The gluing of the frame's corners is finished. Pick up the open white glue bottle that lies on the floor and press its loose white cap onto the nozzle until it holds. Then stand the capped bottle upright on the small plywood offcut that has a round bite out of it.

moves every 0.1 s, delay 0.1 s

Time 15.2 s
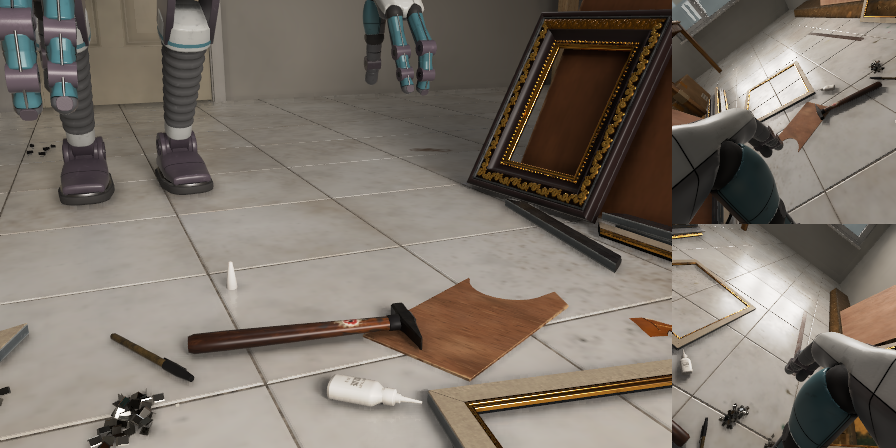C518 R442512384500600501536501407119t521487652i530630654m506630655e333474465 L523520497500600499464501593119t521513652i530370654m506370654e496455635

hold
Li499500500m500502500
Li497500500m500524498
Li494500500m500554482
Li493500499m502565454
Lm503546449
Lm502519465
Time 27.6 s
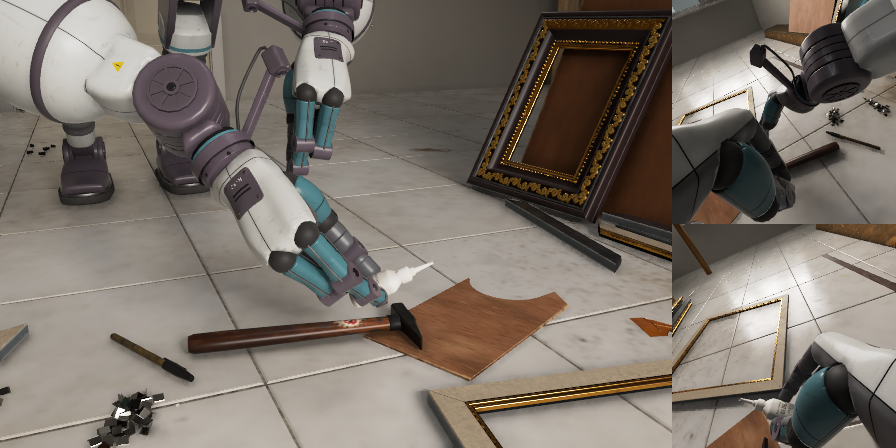C518 R509558393575562521509522403009t521537653i523578655m509555579e365473444 L493539435477597494475500597000t521455653i524429655m509445579e498491578

R505491518506489484500 L534474492499496506500
R505491518506488484500 L535476492499495505500
R505492519505488484500 L534478491499495506500
R505491518505489484500 L534480490499496506500
R506492520506489485500 L534482490499496506500
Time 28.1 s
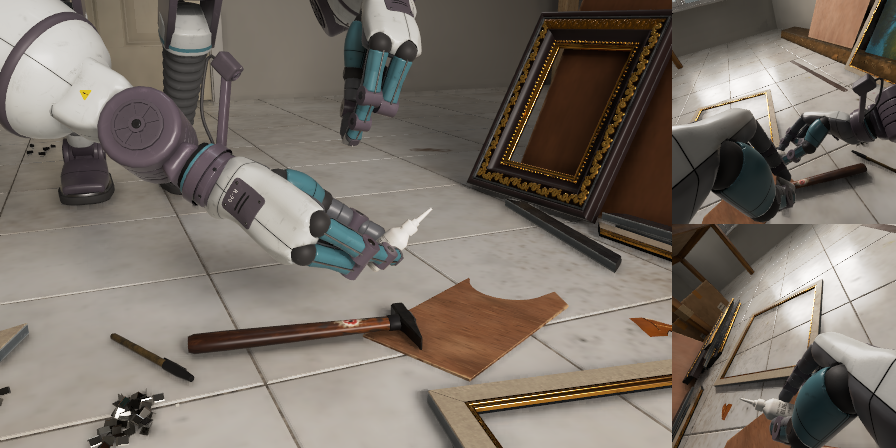C518 R512552403583538541534525409009t521537653i523578655m509555579e366469439 L510526430468594491467498595000t521455653i524429655m509445579e508488573

R507491519506489485500 L532486490500496506500
R507491519506489485500 L532488490499496505500
R507491519505489485500 L529493491499496505500
R508489517504490487500 L525498491499496505500
R506491514504492490500 L518505492500497504500
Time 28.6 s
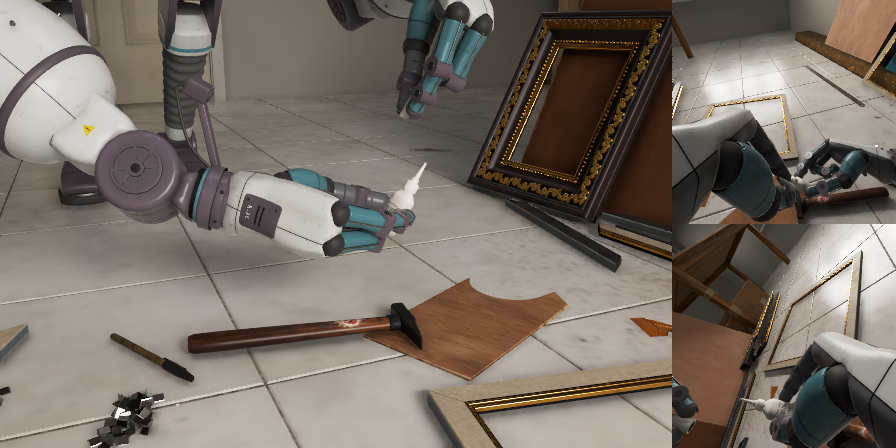C518 R515546414580512558555520419009t521537653i523578655m509555579e376468439 L525520425459590487462496592000t521455653i524429655m509445579e514486567

R505492510503494492500t503520494i503481493 L513507493499497502500
R503496506t504522493i504479492 L506505497499498501500
Rt503516495i502485495m500501499
Rt502509498i501491498 L500500500
hold
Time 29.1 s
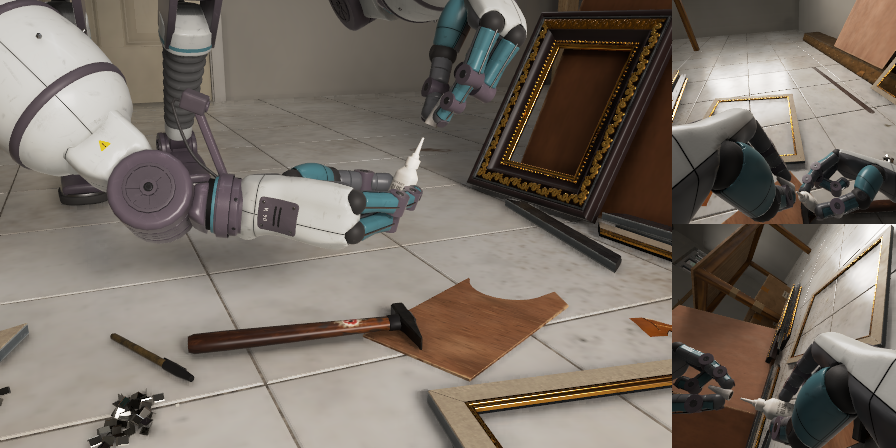C518 R517543417577503564563518424010t522536653i523578654m509556578e380468440 L530522423457589485459495591000t521455653i524429655m509445579e514486565

R500500500
L498503500499500499500
L495507499497498498500
L493510499496498498500
L494511498t503493498m500499499
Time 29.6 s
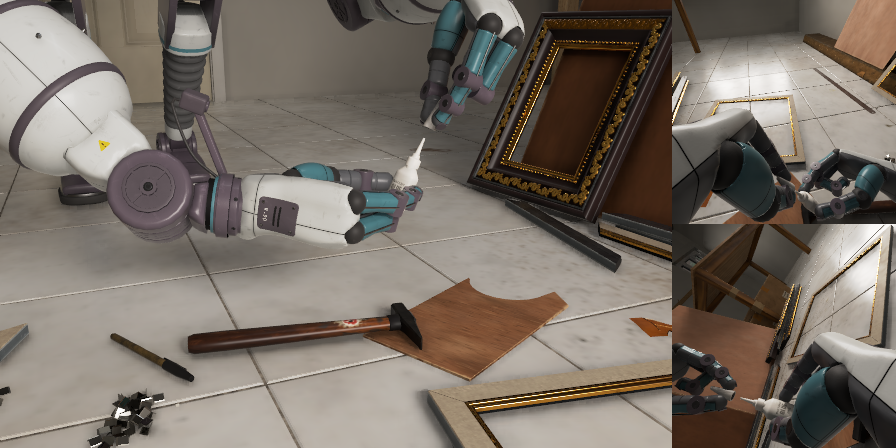C518 R517543417577503564562518424011t522536653i523578655m509556578e380468440 L529524422458589482457498590000t521455653i524429655m509445579e511487567

L495510498
L495511498
L495511499
L496510499
L496508499
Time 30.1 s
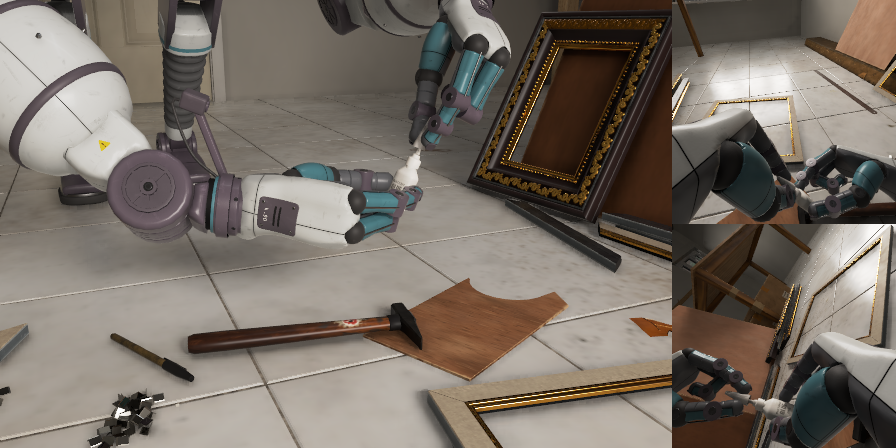C518 R517543417577503564562518424011t522536653i523578655m509556578e380468440 L526529421459589481457500590000t522455653i524429655m509444578e509489567

L497506499
L498505499
Rt502511497i501489497m500500501 L498505499
Rt503514497i502487496 L498504499
Rt503516496i502484495 L498504500
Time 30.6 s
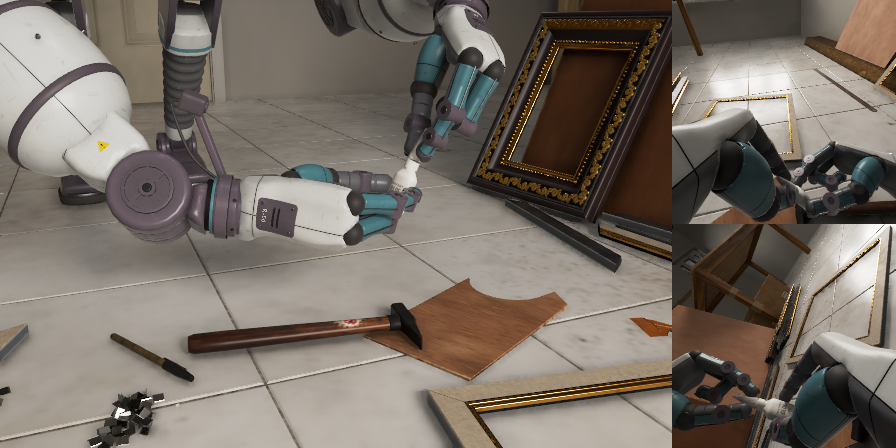C518 R517544417577503564562518424011t521536653i523578655m509556578e380468440 L525531421459589480457500590000t522455653i524429655m509444578e508489566

Rt504518495i503482494 L499502500
Rt504520494i503480493 L500499501
Rt504522493i504478492 L501496501
L502496501
L502497501
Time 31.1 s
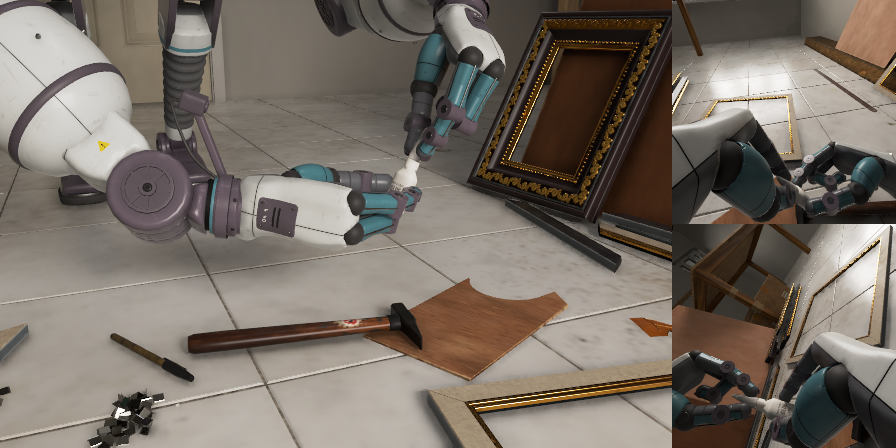C518 R517543417577503564562518424010t522537653i524578654m509556579e380468440 L525530421459589481457500590000t522455653i524429655m509444578e508489567

Rt503516496i502485495
Rt502509498i501491498m500500499
hold
hold
Ri501490497
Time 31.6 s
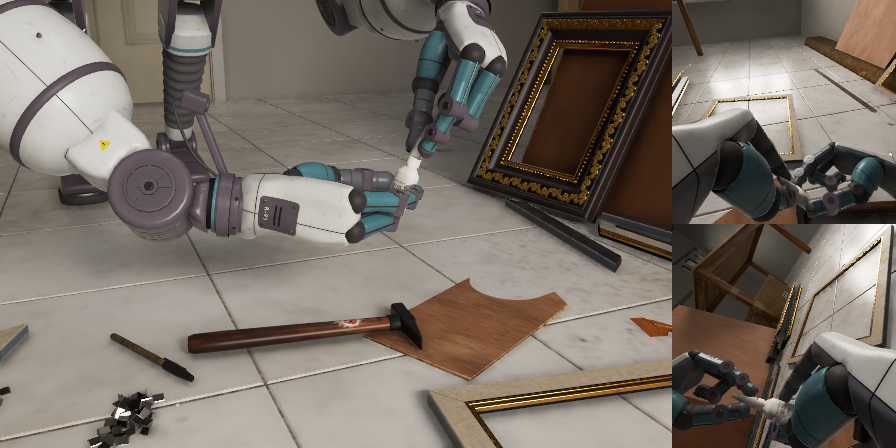C518 R517543417577503564563518424011t522536653i524578655m509556578e380468440 L526530421459589481457500590000t522455653i524429655m509444578e509489567

hold
hold
Rt501505499i501495499 L500499500
Rt500501500i500501500
Rt500500499
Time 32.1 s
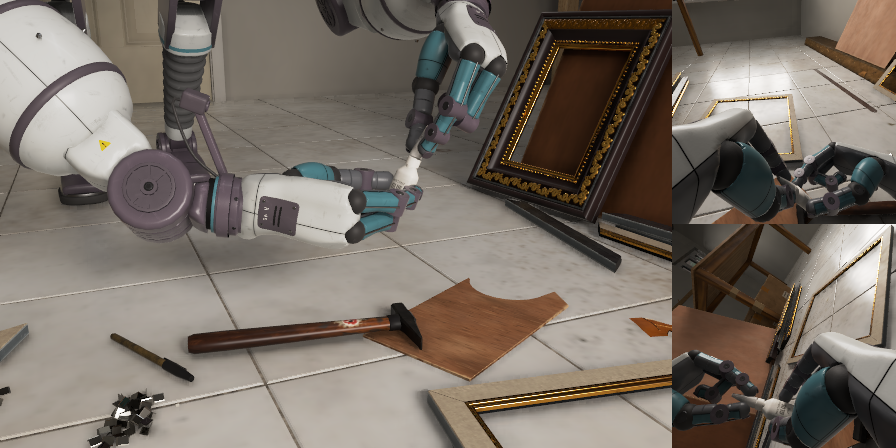C518 R517543417577503564563518424012t523535653i524578655m509556578e380468440 L526530421459589481457500590000t522455653i524429655m509444578e509489567

Rt500499500i500501500
hold
Rt500499500i500501500 L500500500
Rt500496500i499505500m500500501
Rt500493500i499509500m500499506
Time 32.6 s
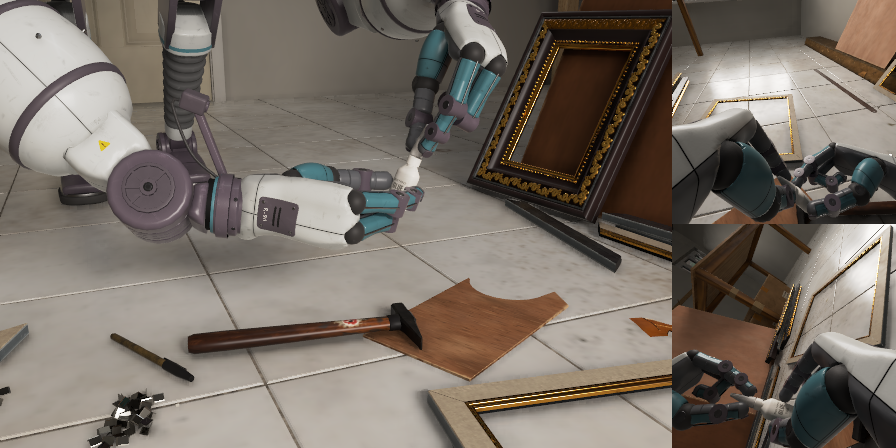C518 R517543417577503564562518424014t522534653i524581655m509556578e380468440 L526530421459589481457500590000t522455653i524429655m509444578e509489567

Rt499494500i499508500m500497509
Rm500498509
Rm500500507
Rm500501506
R495499496t499498500i499502500 L501501499500500499500
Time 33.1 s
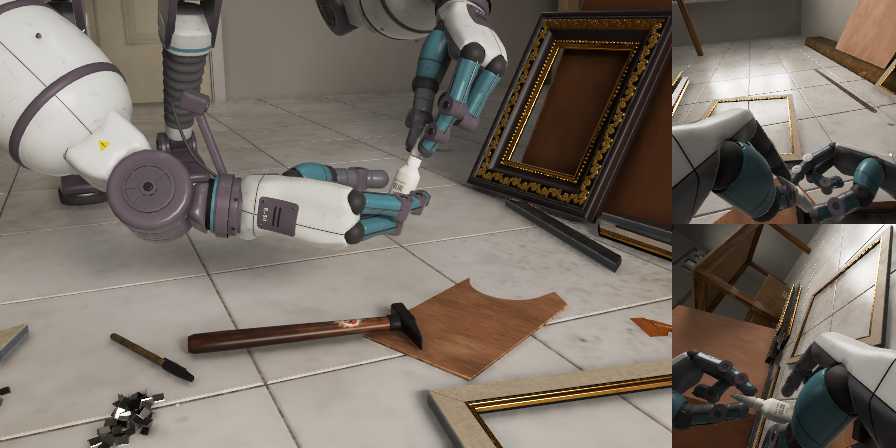C518 R517543417577503564562518424024t522527653i522589655m509554590e380468440 L526530421459589481457500590000t522455653i524429655m509444578e509489567

R486499489t500494500i499505500 L504502498501500496500
R478497481t500493500i499506500 L510507495503500492500
R473494478 L517515492505500487500
R475491479 L523525489506500484500
R480491483 L526533488506499482500
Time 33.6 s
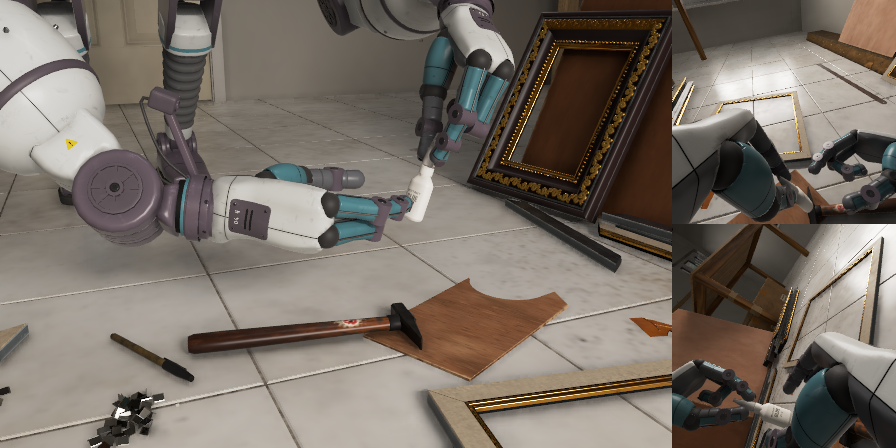C518 R508542410577503564562518424034t521520653i521596655m509555592e372465436 L531534419471594485457501590000t522455653i524429655m509444578e510488562

R487492489 L524538488506499483500
R491494493 L520541490506500485500
R495496496 L514537492504500488500
L508532496503500491500
L504521498501500494500
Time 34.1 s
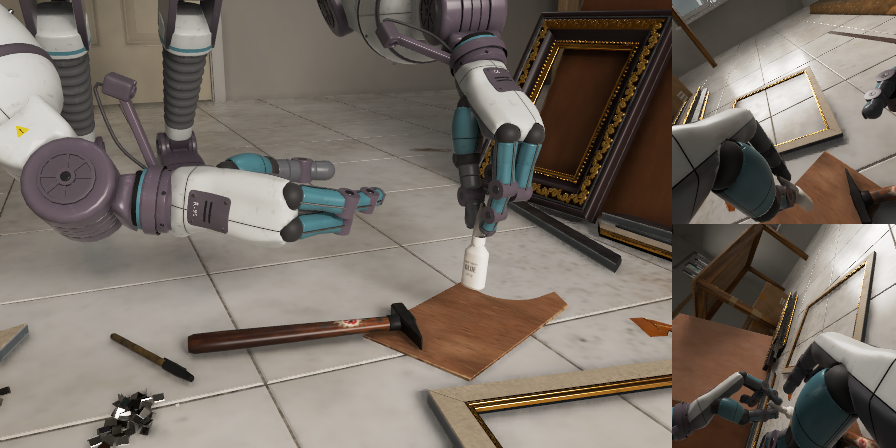C518 R503539405577503564562518424035t521520653i521596655m509555592e368463433 L542553415494600494457503590000t522455653i524429655m509444578e508489552

R500500500
L500502500
hold
hold
hold
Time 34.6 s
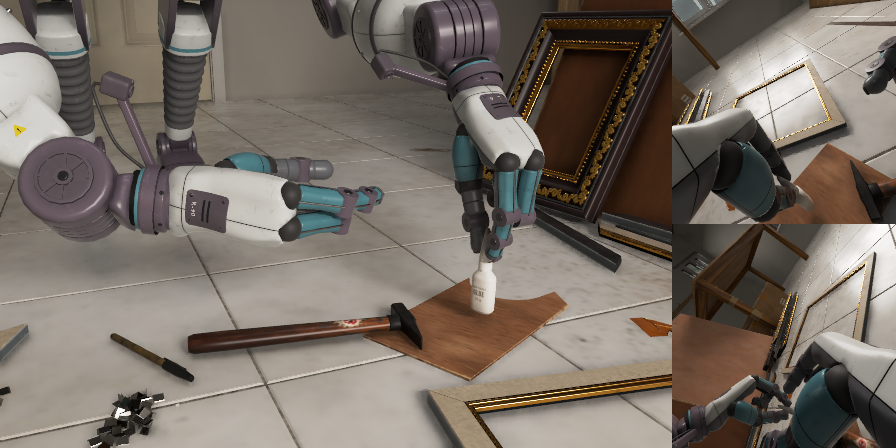C518 R503539405577503564562518424035t521520653i521596655m509555592e368463433 L543557414498600495457504590000t522455653i524429655m509444578e507490552

L500501500
L500503500
L500505500
L500506500
L500505500
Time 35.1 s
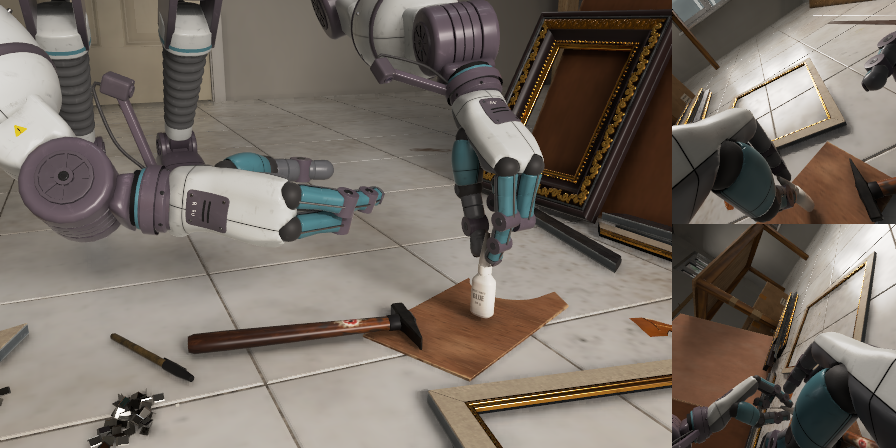C518 R503539405577503564562518424035t521520653i521596655m509555592e368463433 L543559414498600495457504590000t522455653i524429655m509444578e506490551

L500505500
L500505500
L500505500
L500504500
L500500501
